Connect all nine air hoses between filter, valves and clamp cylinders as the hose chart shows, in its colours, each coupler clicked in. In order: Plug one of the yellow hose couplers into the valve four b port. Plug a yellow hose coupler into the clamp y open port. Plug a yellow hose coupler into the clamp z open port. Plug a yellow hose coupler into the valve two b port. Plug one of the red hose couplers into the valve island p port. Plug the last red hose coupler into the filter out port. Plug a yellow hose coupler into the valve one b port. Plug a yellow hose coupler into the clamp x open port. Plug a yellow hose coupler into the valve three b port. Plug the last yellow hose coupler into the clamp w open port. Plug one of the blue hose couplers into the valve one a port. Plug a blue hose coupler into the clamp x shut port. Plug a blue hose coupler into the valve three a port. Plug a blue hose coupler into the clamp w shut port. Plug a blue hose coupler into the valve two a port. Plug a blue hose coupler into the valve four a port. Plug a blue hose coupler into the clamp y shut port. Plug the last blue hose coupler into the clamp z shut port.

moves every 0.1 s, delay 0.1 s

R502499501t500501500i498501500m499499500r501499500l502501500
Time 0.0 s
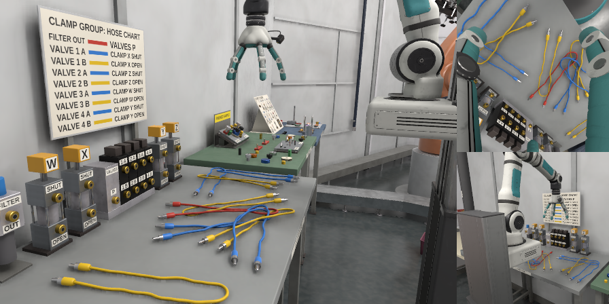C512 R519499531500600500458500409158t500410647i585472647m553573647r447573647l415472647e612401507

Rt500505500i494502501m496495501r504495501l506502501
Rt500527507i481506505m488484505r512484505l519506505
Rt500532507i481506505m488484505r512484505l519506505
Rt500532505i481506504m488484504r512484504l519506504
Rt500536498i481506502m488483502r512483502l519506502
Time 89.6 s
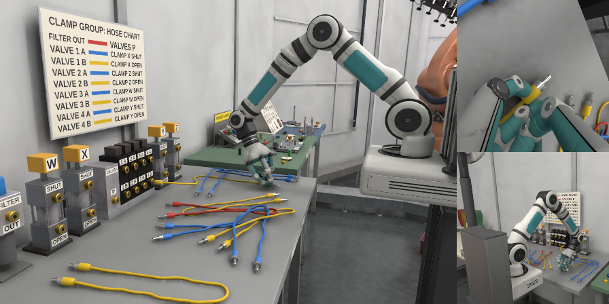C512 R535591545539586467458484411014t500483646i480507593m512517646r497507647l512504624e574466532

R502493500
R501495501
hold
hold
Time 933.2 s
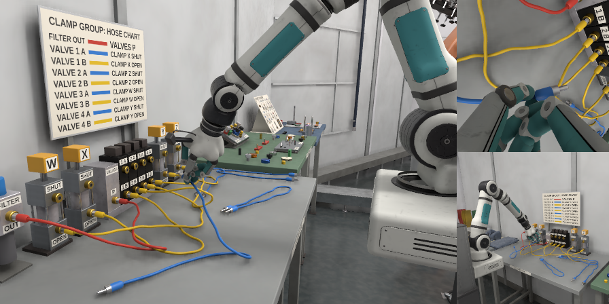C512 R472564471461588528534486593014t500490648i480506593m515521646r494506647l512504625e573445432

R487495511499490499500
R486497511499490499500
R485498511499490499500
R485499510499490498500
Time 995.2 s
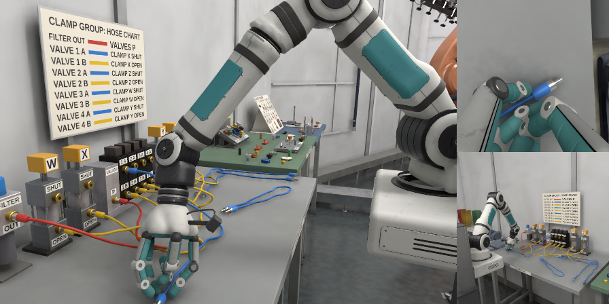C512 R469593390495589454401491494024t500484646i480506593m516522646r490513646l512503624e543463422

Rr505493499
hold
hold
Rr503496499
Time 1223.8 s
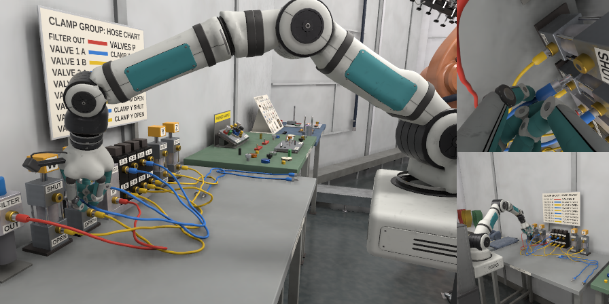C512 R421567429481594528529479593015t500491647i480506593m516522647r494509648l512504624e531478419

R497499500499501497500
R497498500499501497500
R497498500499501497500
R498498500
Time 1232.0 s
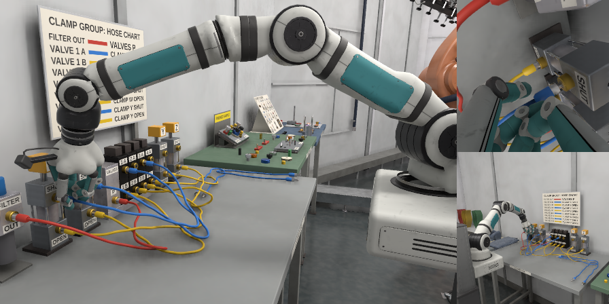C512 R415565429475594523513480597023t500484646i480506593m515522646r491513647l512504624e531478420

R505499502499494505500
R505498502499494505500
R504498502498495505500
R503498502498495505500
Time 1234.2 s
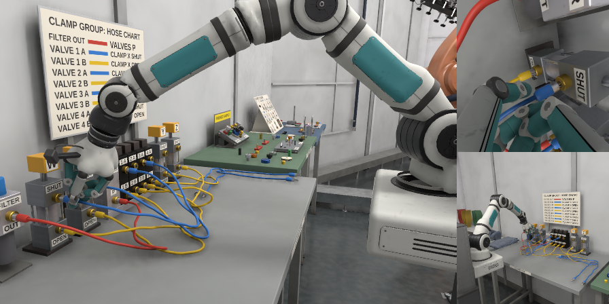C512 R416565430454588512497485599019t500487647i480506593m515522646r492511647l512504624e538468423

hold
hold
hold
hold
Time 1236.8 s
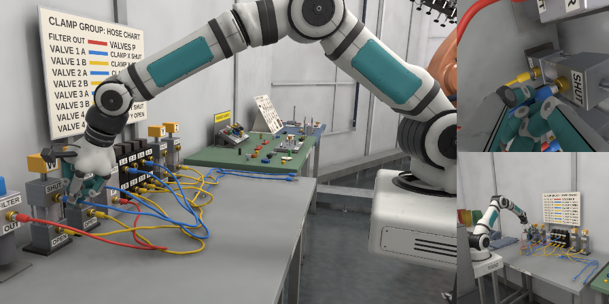C512 R415565430456589511497486599014t500491648i480506593m515522646r494508647l512504624e537470424

R491497505t500505495r504494497
R492497505t500504496r506492495
Rt500504496r508490493
Rt500511493r511490492
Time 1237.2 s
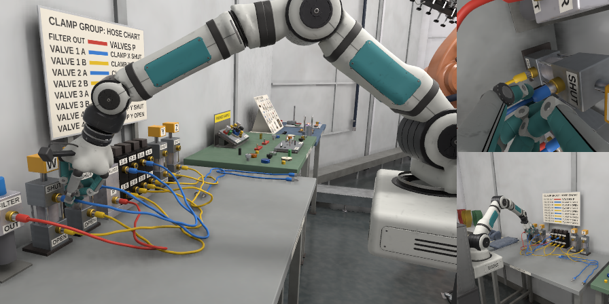C512 R413565431456589511497486599016t500487648i480506593m515522646r493505646l512504624e536471424

Rt500517490r514492492
Rt500522486r516494491
hold
R497497502
R499497502t500510494r504500499
R500496501t500511493r506499498
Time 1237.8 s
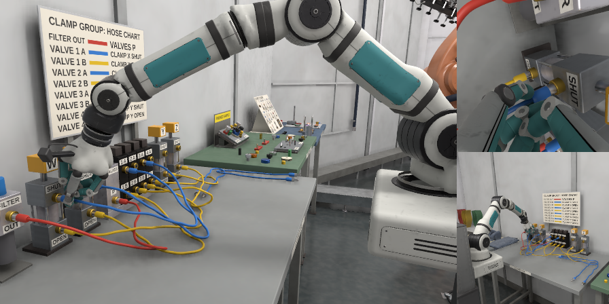C512 R413565431455589511497486599015t500489647i480506593m515522646r494506646l512504624e536471424

R502496501t500513492r509498497
R503497501t500514491r511496496
R504497500t500516491r513495495
R505496500t500517490r513494494
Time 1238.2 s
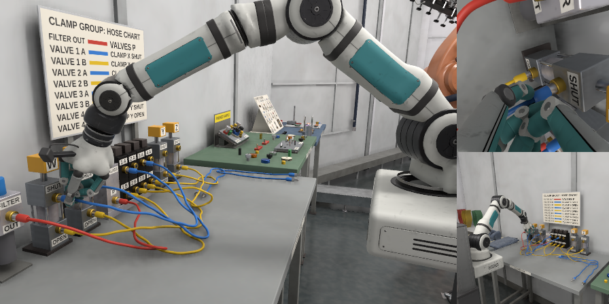C512 R414565431455589511497486599014t500489647i480506593m515522646r495507647l512504624e537470424

R505496500
R505497500
hold
Rt500504496r501494496
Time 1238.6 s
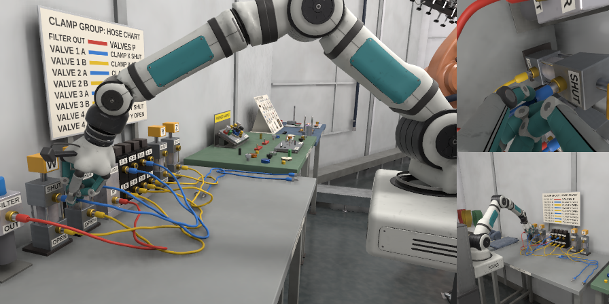C512 R414565430454588512497486599014t500491647i480506593m515522646r496508648l512504624e538469424

Rt500502497r500494496
Rt500489501r496502499
Rt500485502r493505501
Rt500492501r494506501
Rt500502498r497505501
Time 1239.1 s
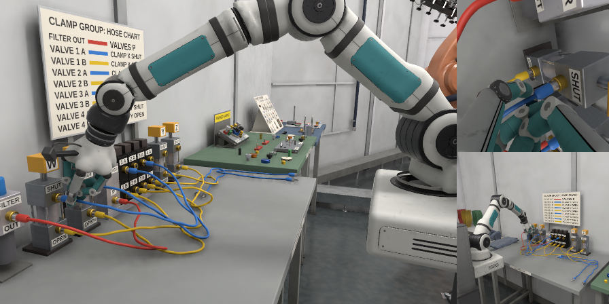C512 R415564430454588512497486599024t500479648i480506593m515522646r491510647l512504624e538469424

R500500500t500507497r500502500
hold
Rr501500499
Rt500500501
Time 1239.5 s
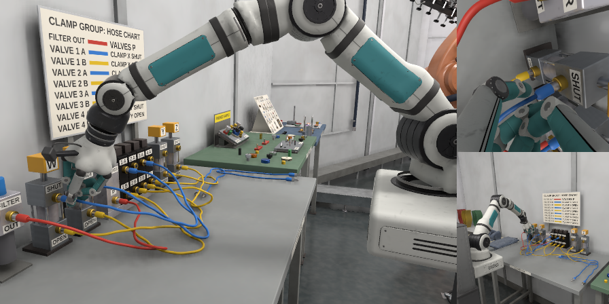C512 R415564430455588512497486599023t500485646i480506593m515522646r490514647l512504624e538469424

Rt500499501
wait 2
R502497501
R503495500
R503492500
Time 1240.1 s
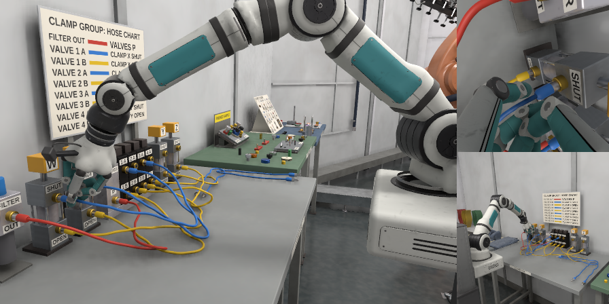C512 R415564430455588512497486599023t500484647i480506593m515522646r491513646l512504624e538469424

R504489500
R505487499
R506487499
R508487499
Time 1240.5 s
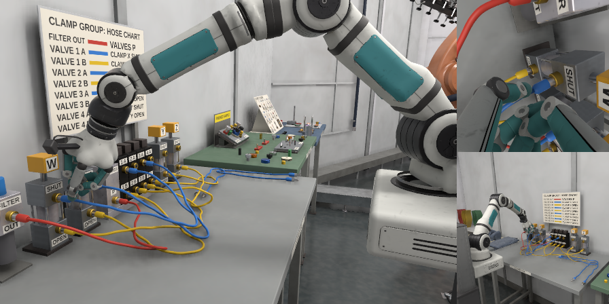C512 R416560430454588512497486599023t500484647i480506593m515522646r491513646l512504624e541466424

R511486500
R516485500
R519484500500499500500
R521485502500496499500
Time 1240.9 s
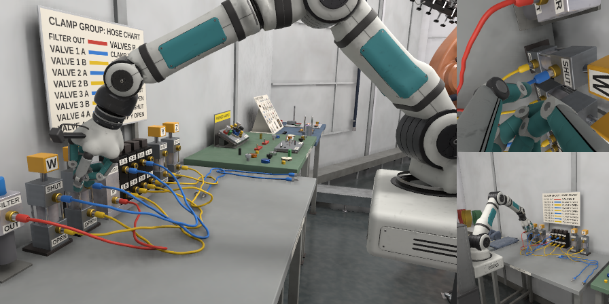C512 R422554429454588511497486599023t500484647i480506593m515522646r491513646l512504624e547460423

R521487505500493499500
R520490507500490499500
R520492508500487498500
R520493509500486498500
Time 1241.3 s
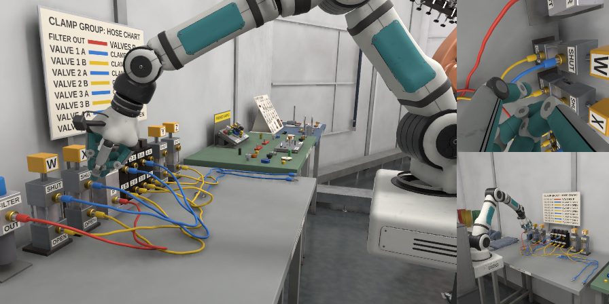C512 R430549431454589506484485598023t500484647i480506593m515522646r491513646l512504624e554454426

R520493509499485498500
R519493509499486498500
R517494507500487498500
R513495505500491499500
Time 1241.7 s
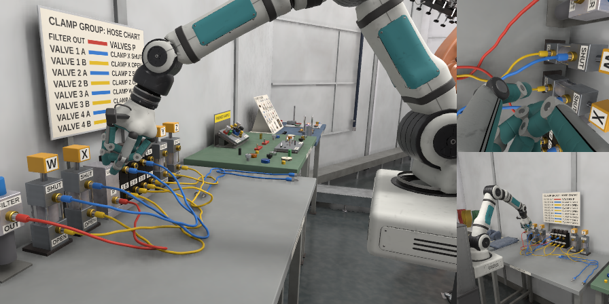C512 R438547434457590496463487592023t500484647i480506593m515522646r491513646l512504624e560451429

R509497503500494499500
R505498502
hold
hold
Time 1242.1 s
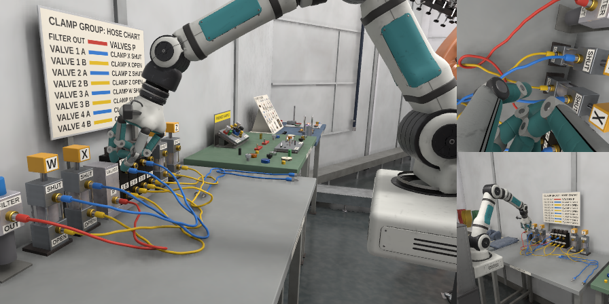C512 R441546435458591493456487589023t500484647i480506593m515522646r491513646l512504624e562450429

B500497500
B500488500
B500476500
B500464500
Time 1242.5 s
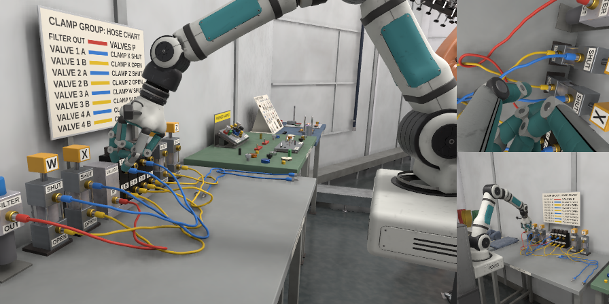C512 R442546437458591493456487589023t500484647i480506593m515522646r491513646l512504624e564450434

B500454500
B500445500
B500440500
B500438500
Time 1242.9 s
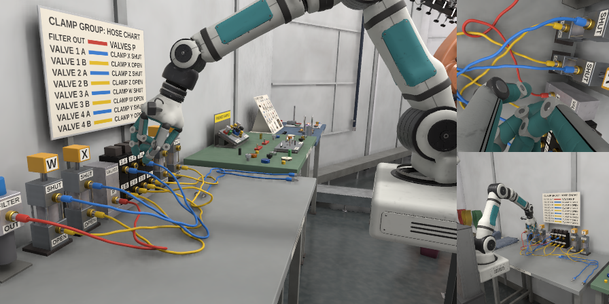C512 R452546458458591493456487589023t500484647i480506593m515522646r491513646l512504624e574450455

B500438500
B500441500
R501499500 B500447500
B500454500
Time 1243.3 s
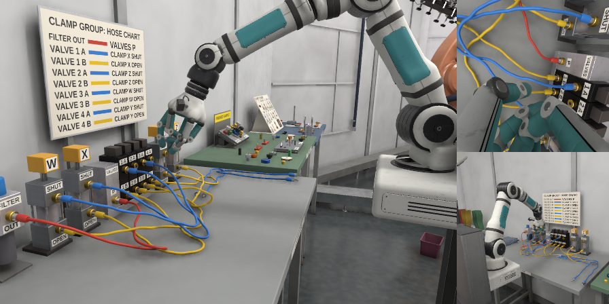C512 R463546482458591493456487589023t500484647i480506593m515522646r491513646l512504624e584450478

B500464500
B500476500
B500488500
hold
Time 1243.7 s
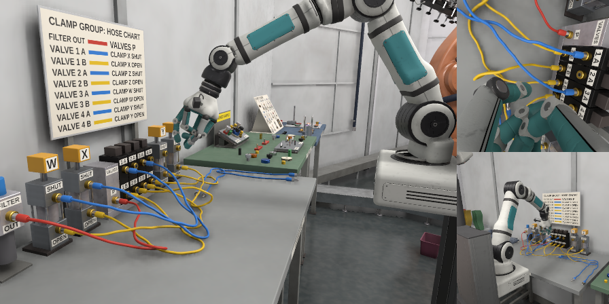C512 R469546495458590492456487589023t500484647i480506593m515522646r491513646l512504624e589450488

hold
hold
hold
hold
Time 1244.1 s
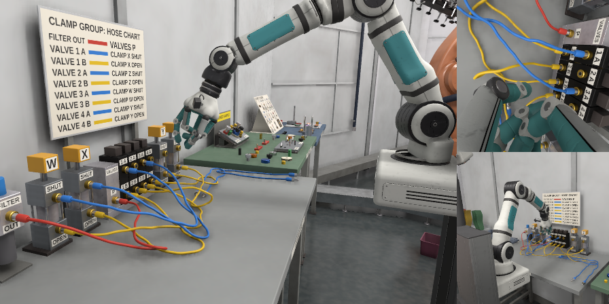C512 R469546494458591493456487589023t500484647i480506593m515522646r491513646l512504624e589450489

R502499506500502500500
R503501513500503500500
R505502523500506499500
R507503531500509498500
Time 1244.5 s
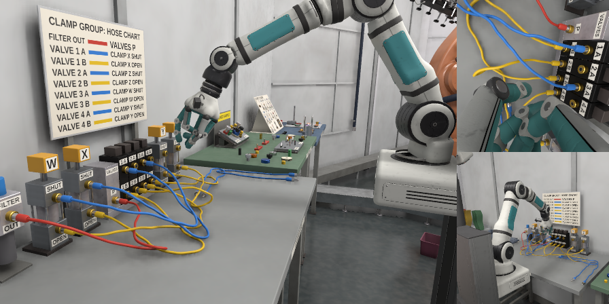C512 R469546499458591494459487590023t500484647i480506593m515522646r491513646l512504624e589450490

R508504536500510499500
R509505537500511499500
R510505538499511498500
R511504538500511498500
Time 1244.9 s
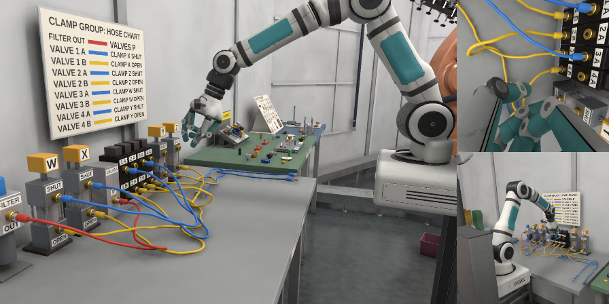C512 R473549514460592500474489596023t500484647i480506593m515522646r491513646l512504624e589451494

R512503537500511499500
R513504535500511499500
R513504536500511499500
R514504536500511499500
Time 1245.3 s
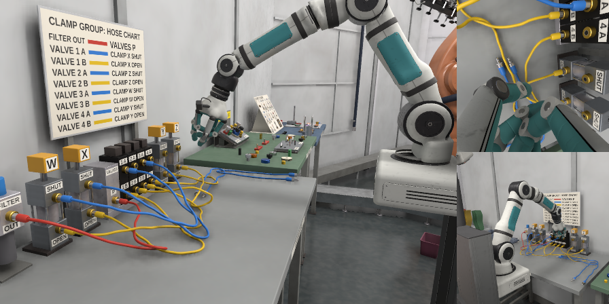C512 R478551531463593506490490599023t500484647i480506593m515522646r491513646l512504624e590451498

R516504536500511499500
R517504535500511499500
R518504535500511498500
R518504534500511498500
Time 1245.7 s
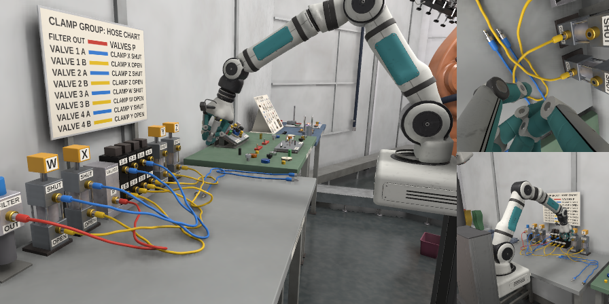C512 R484553546466593511507490599023t500484647i480506593m515522646r491513646l512504624e591452503

R517505534500511499500
R515506533500511499500
R510510532500511499500
R504514532500511499500
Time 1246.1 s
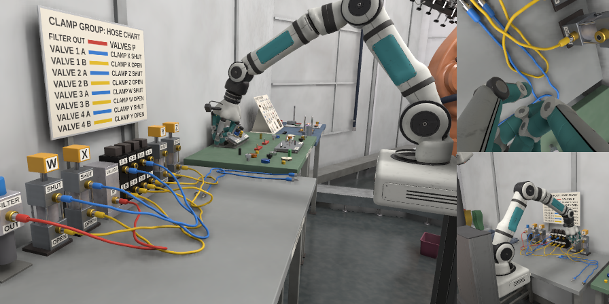C512 R491556561470594516523491597023t500484647i480506593m515522646r491513646l512504624e590453508

R500517532500511499500
R499518532500511499500
R500519531500511499500
R501519531500511499500
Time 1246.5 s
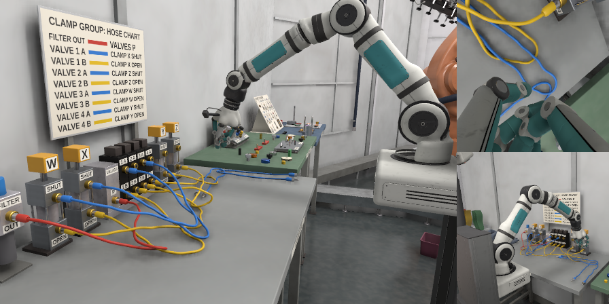C512 R491564576475595520539491592023t500484647i480506593m515522646r491513646l512504624e583460515

R502520529500510500500
R503520527500509500500
R502519520500507500500
R501518513500504500500
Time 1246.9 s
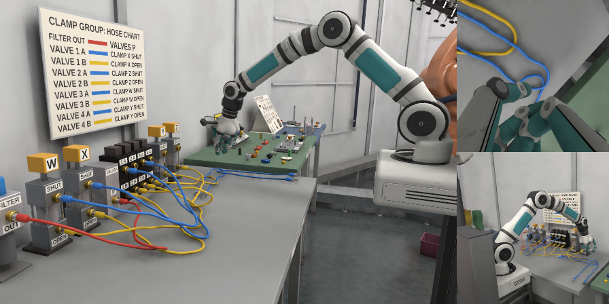C512 R492574588479595523552491585023t500484647i480506593m515522646r491513646l512504624e578468522

R500516507
R499514504
R499509502
R501505500
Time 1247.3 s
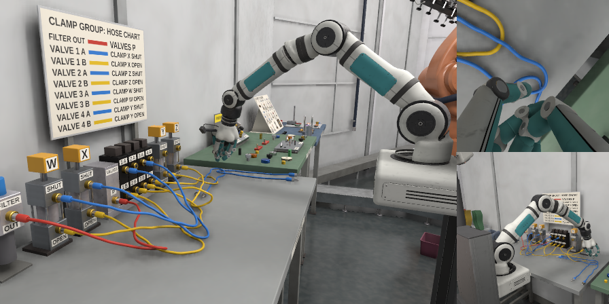C512 R491581591480595523554491584023t500484647i480506593m515522646r491513646l512504624e576472524

R501502500
R501500500
hold
hold
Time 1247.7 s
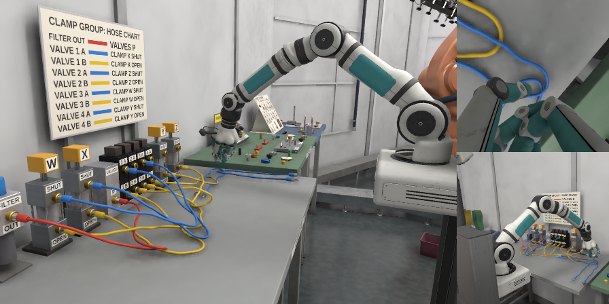C512 R491582591480595523554491584023t500484647i480506593m515522646r491513646l512504624e576472524

R501501499501501502500
R500503499503502504500
R500506499504502506500
R500509498505502507500
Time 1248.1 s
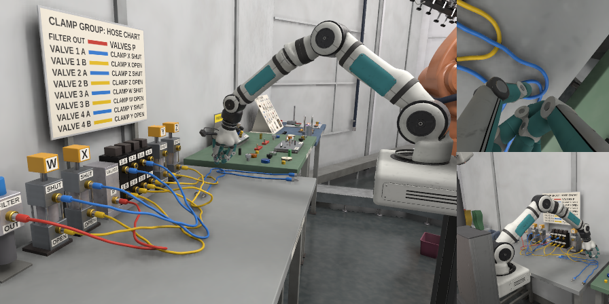C512 R491584591475593527556491582023t500484647i480506593m515522646r491513646l512504624e576471524

R501510498506503508500
R500509498506503508500
R500507499505502506500
R500506499503501504500
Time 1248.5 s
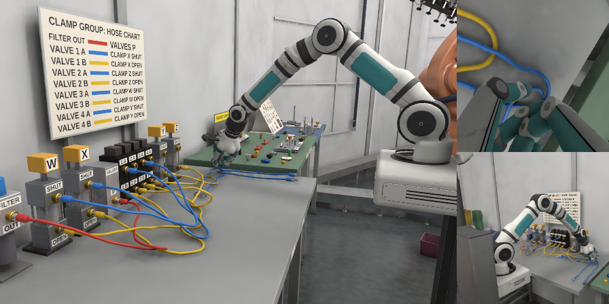C512 R490588591468588535560490580023t500484647i480506593m515522646r491513646l512504624e577470523

R501506499
R501505500
R501504501
R502503500
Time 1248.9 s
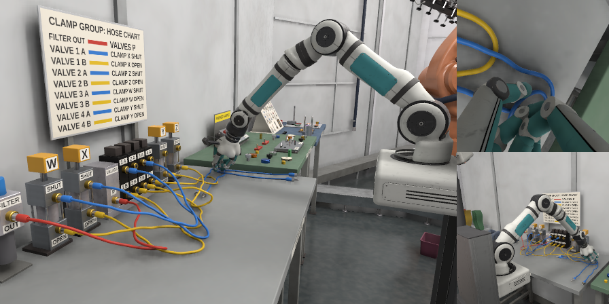C512 R490590591466586537560490579023t500484647i480506593m515522646r491513646l512504624e576471523

R502502500
R501502500
hold
hold
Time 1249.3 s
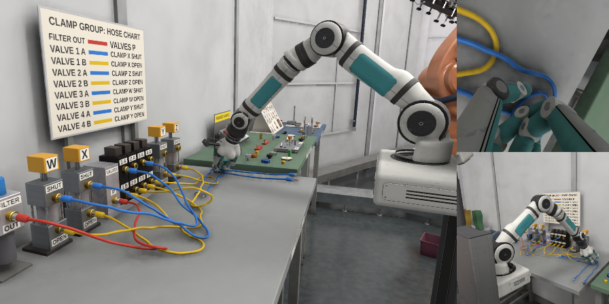C512 R490592591466586537560490579023t500484647i480506593m515522646r491513646l512504624e575472523

hold
R501500500
R501501500
R501502500
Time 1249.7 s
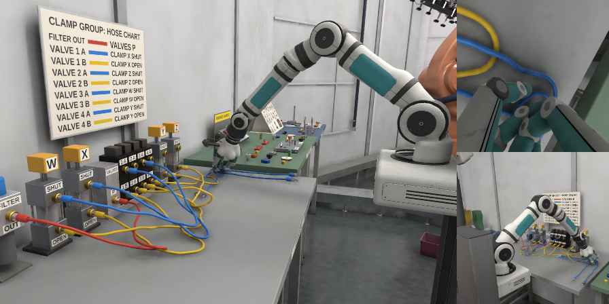C512 R490592591466586537560490579023t500484647i480506593m515522646r491513646l512504624e575472523

R501502500
R501501500
R500501500
hold
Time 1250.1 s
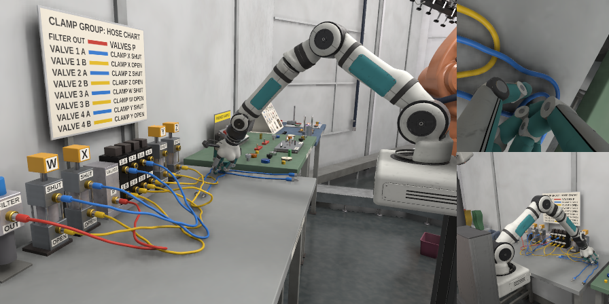C512 R490593591466586537560490579023t500484647i480506593m515522646r491513646l512504624e575472523

Rr499500501
R501500500r498500501
Rr497500502
Rr496500502
Rr495500502
Rr494501502
Rr493501502
R501501500t500510499r496501501
Rr503492499
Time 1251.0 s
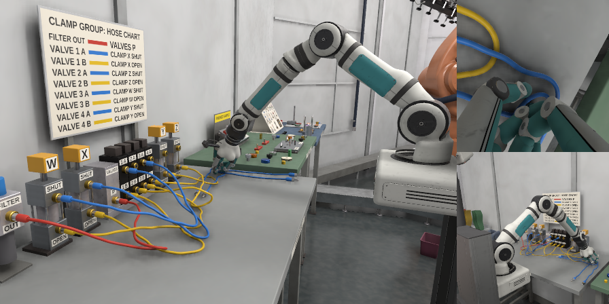C512 R490593591466586537560490579021t500486647i480506593m515522646r491513647l512504624e575472523

hold
Rr503493499
hold
hold
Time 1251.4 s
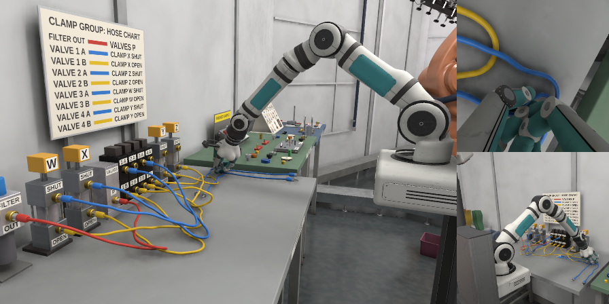C512 R490593591466586537560490579015t500491647i480506593m515522646r493508647l512504624e575472523

hold
hold
Rt500505497
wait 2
R500499500
R500497500
R500494500501500501500r502496499
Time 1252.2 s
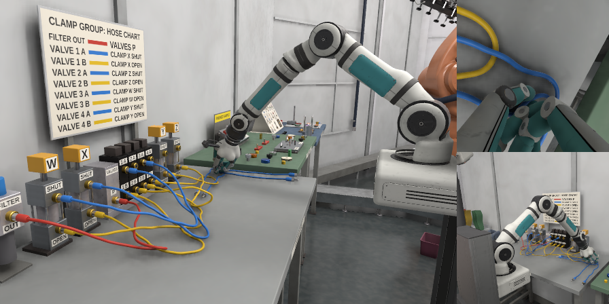C512 R489593591466586537560490579015t500491647i480506593m515522646r493508647l512504624e575472523

R500491500r502495499
R500490499501500501500
R499490499501500501500
R498487499501500502500
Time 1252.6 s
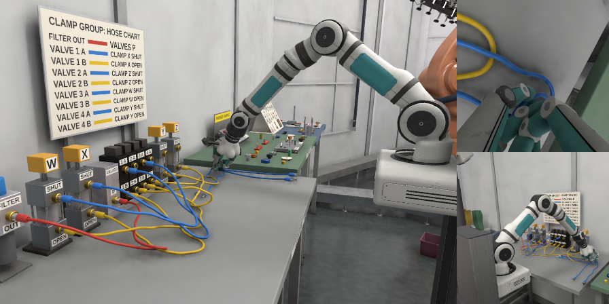C512 R489589591465585538561490579014t500491647i480506593m515522646r493507648l512504624e576470522

R498484498501500502500
R498482498502501503500
R498482498502501503500
R497481497502500503500
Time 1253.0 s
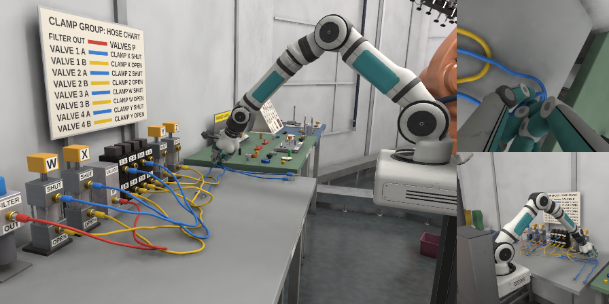C512 R487582590462583541562490578014t500491647i480506593m515522646r493507648l512504624e578467520

R498483497502500503500
R498486498
R499490499501500502500
hold
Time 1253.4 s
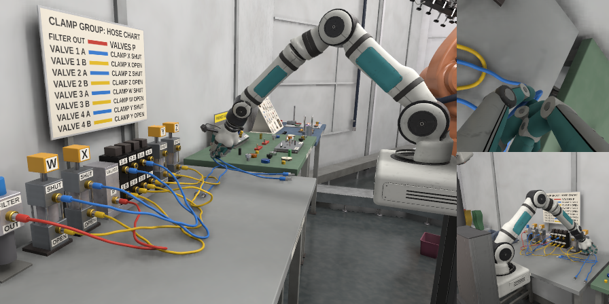C512 R486576589459580543562491578014t500491647i480506593m515522646r493507648l512504624e580464518

hold
hold
hold
R498500500499500499500
R495502500
